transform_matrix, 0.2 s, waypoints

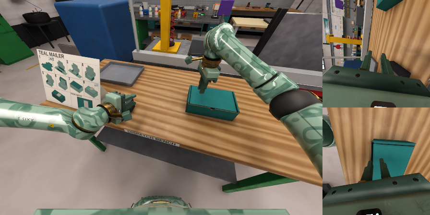R 561 -191 172, 0 0 -100, 100 3 0, 20. L 494 126 166, 83 -42 -36, -33 16 -93, 26. Base. Head 0 48. Camera 149 0 501, 66 0 -75, 0 -100 0
right matrix: -0.033 0.999 -0.004 0.561 0.999 0.033 0.001 -0.191 0.001 -0.004 -1.000 0.172; gripper: 0.020
left matrix: -0.450 -0.327 0.831 0.494 -0.893 0.160 -0.420 0.126 0.004 -0.931 -0.364 0.166; gripper: 0.026
base: 0.000 0.000 0.000
head: 0.001 0.843

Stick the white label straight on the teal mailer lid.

right matrix: -0.033 0.999 -0.003 0.561 0.999 0.033 0.001 -0.192 0.001 -0.003 -1.000 0.172
left matrix: -0.449 -0.327 0.831 0.494 -0.893 0.160 -0.420 0.126 0.004 -0.931 -0.364 0.166
base: -0.044 0.054 0.128
